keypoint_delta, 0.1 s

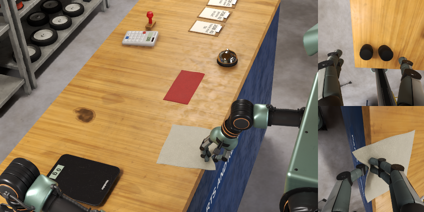R 91 1248 1228, -40 90 17, -83 -43 35, 0, tips 0 -10 146, 12 4 144, -12 4 144. L -339 1032 742, 0 100 0, 37 0 93, 126, tips 0 75 145, 12 -74 147, -12 -74 147. Camera 2182, -4 64 77, 100 6 0

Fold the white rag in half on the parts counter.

R491485504516505494515508495t500501500i500498499m500499499 L500500500500500500500500500
